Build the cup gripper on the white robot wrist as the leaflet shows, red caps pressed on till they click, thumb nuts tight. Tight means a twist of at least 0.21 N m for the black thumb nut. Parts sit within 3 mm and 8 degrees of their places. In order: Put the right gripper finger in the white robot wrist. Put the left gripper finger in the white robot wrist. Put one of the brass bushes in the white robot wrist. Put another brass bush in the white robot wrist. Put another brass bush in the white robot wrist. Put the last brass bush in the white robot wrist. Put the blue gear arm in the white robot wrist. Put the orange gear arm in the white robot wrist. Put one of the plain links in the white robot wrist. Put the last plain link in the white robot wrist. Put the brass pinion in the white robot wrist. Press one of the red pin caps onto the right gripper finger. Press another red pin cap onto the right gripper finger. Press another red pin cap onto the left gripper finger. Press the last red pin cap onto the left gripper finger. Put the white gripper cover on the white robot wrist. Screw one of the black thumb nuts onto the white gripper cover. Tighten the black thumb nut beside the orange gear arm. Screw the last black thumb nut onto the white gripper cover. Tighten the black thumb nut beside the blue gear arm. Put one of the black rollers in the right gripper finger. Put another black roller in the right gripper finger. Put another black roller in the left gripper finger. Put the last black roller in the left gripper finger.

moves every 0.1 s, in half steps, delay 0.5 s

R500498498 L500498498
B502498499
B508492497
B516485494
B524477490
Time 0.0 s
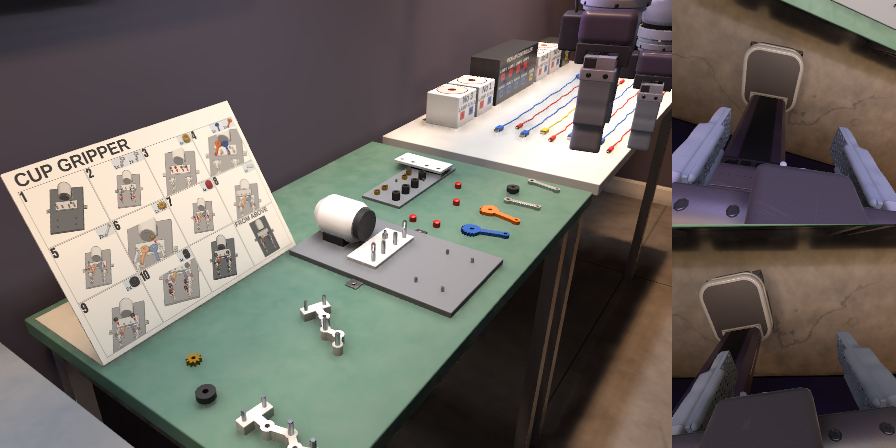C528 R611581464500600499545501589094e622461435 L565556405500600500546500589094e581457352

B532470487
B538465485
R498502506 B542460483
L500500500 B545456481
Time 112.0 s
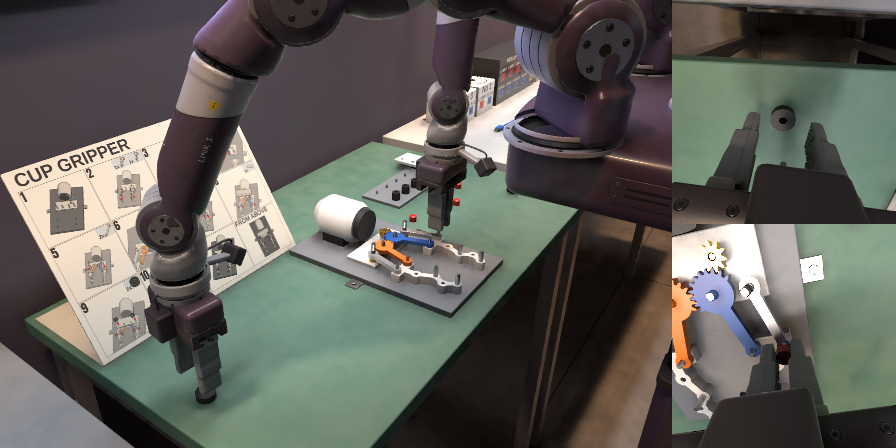C528 R541631489500600500560500580013e555504489 L449633394500600500429500571044e488518401

R504506500
R504506500
hold
R502500500
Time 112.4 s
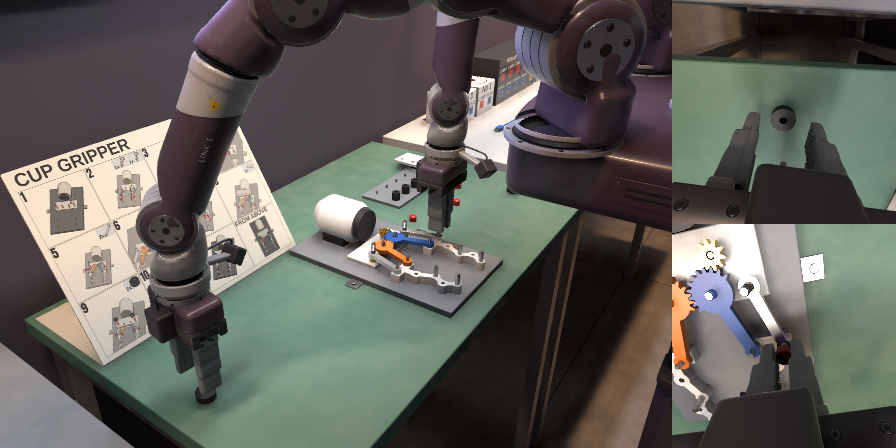C528 R542632489500600500560500580013e554505489 L449633394500600500429500571044e488518401

hold
hold
R502504502
R502510502
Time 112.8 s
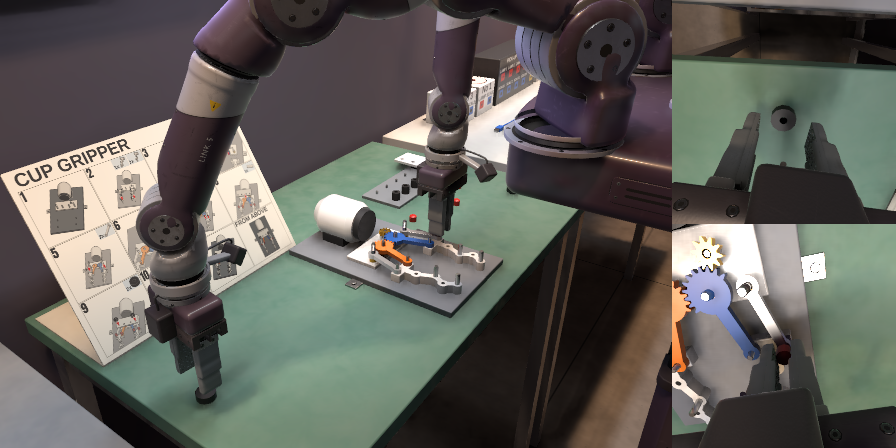C528 R542633489500600500560500580013e554507489 L449633394500600500429500571044e488518401

R502510500
R502510500
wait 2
R502504500
R502498500
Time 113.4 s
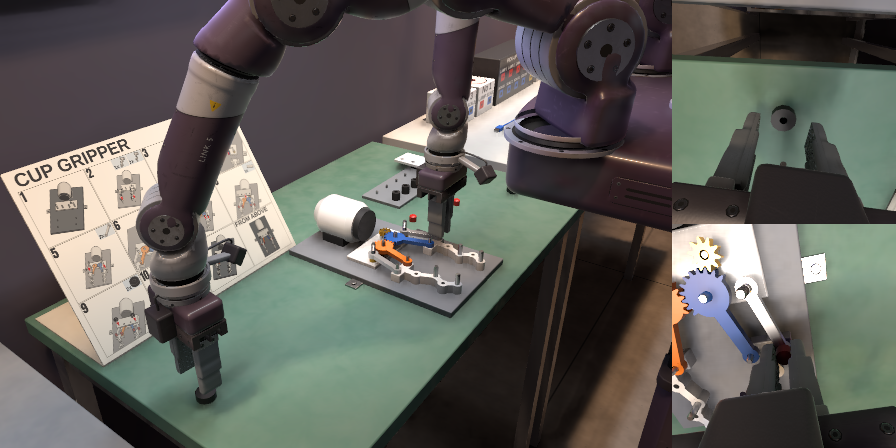C528 R542634489500600500560500580013e553508489 L449633394500600500429500571044e488518401

R502494500
R502492500
hold
hold
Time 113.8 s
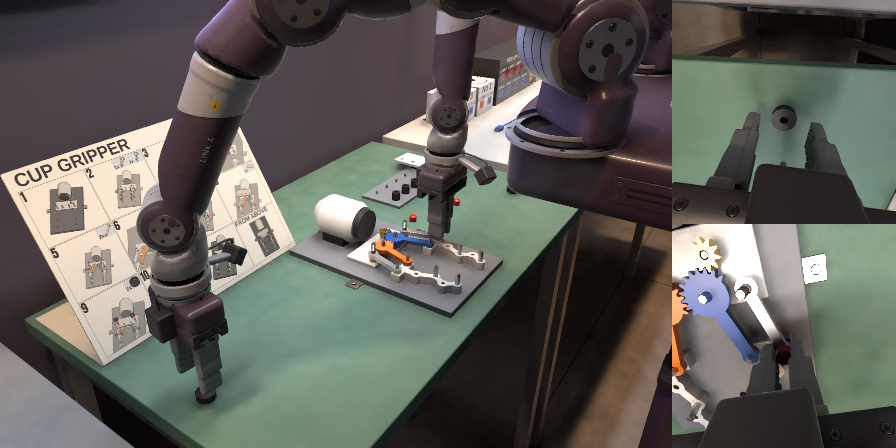C528 R542634489500600500560500580013e553508489 L449633394500600500429500571044e488518401

hold
hold
R504502500
R504504500500500500510
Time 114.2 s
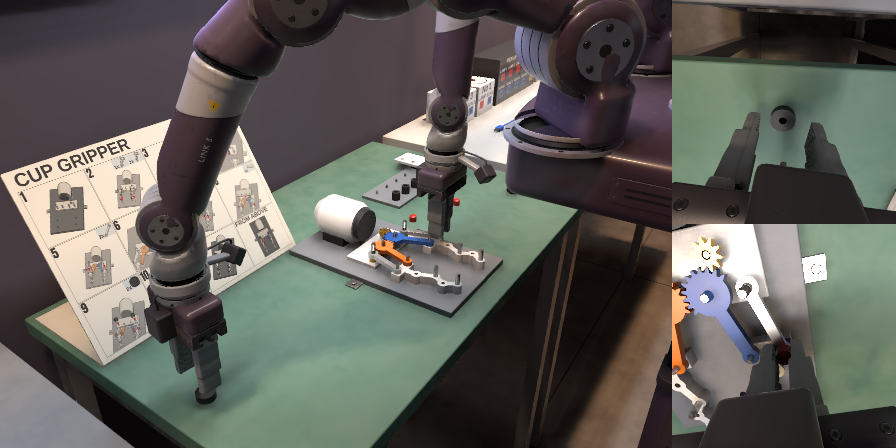C528 R542634489500600500560500580013e554507489 L449633394500600500429500571044e488518401

hold
R502500500
hold
hold
hold
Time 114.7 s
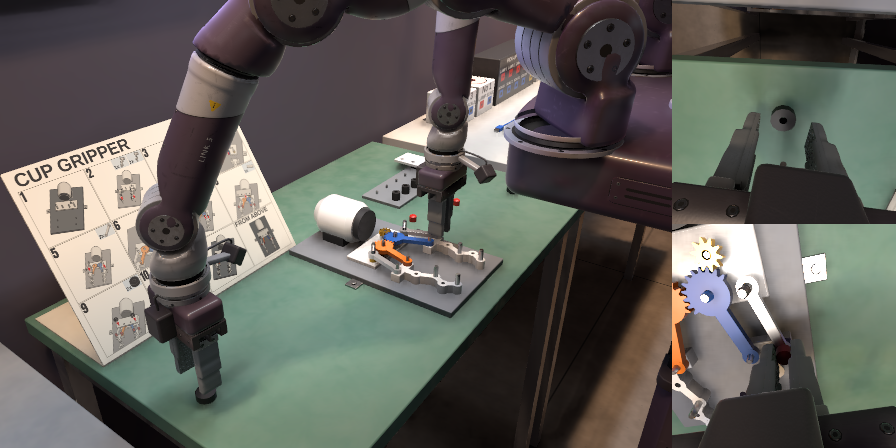C528 R542634489500600500560500580013e554508489 L449633394500600500429500571044e488518401

R504480500
R502460504
R497452516
R494456534500500500508
R485476557
R478500577
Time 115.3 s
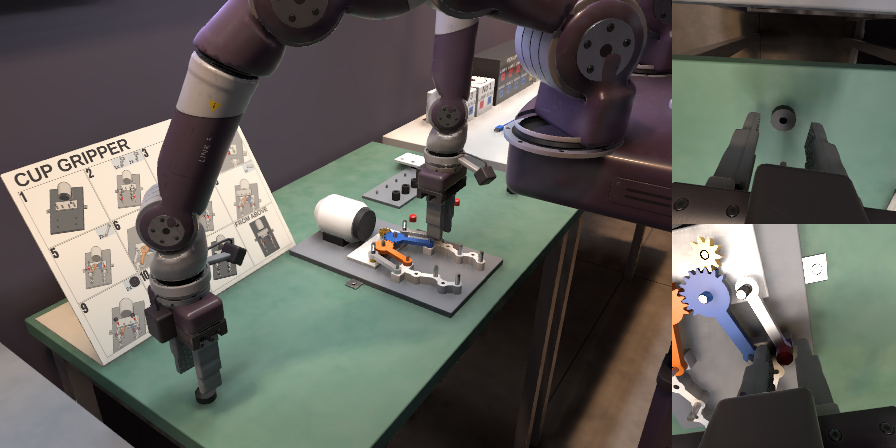C528 R542634489501600500560500580023e554506489 L449633394500600500429500571044e488518401

R474512589
R474514593
R476514587
R478516577
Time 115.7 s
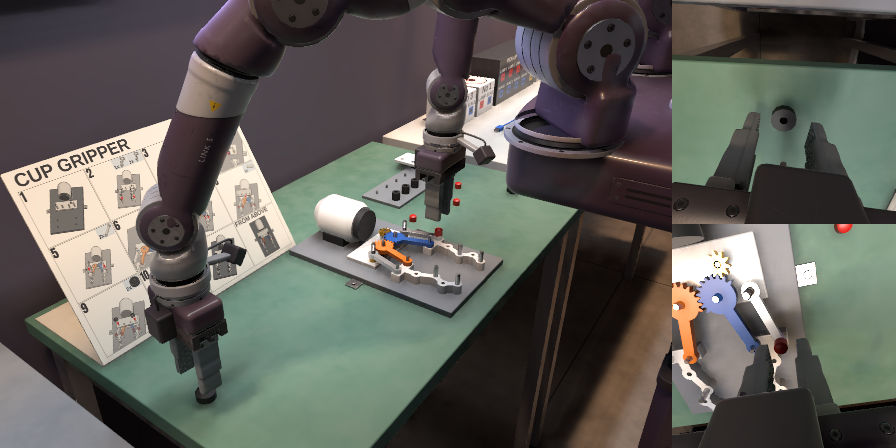C528 R540625494500600500560500580031e557499495 L449633394500600500429500571044e488518401

R488524551
R495530528
R499520512
hold
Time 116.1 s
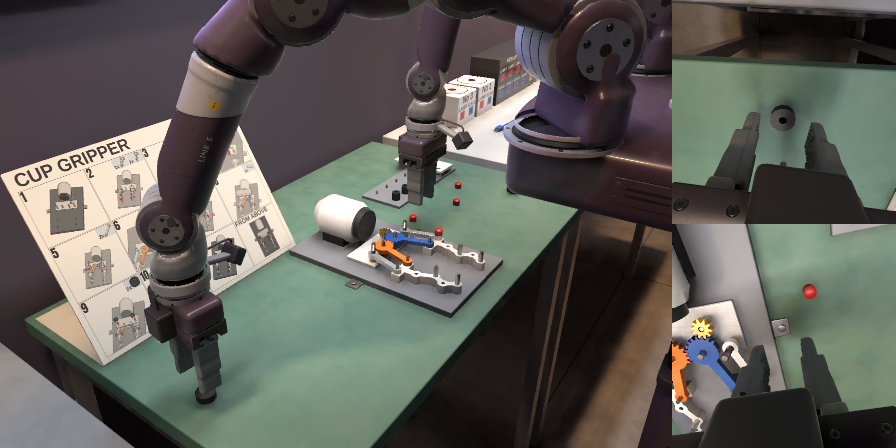C528 R534627513500600499560501580031e556504508 L449633394500600500429500571044e488518401

hold
hold
R510510494
R517524489
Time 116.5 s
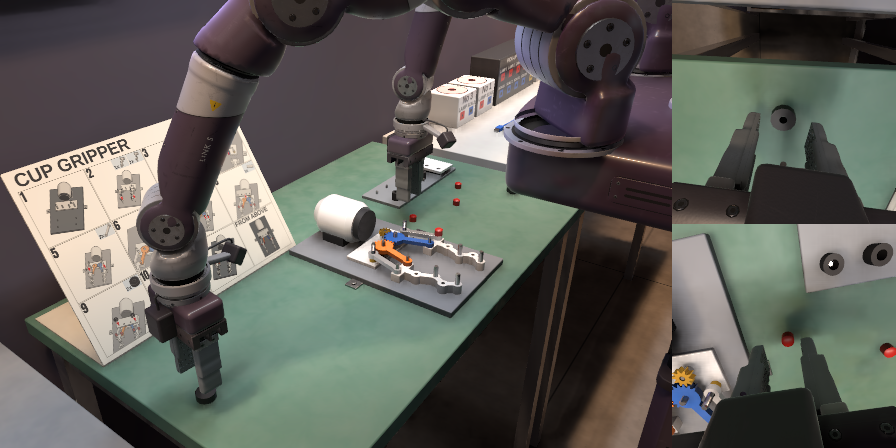C528 R531633523501600499560500580031e555510514 L449633394500600500429500571044e488518401

R517534489
R512538493
R508534496
R504526498
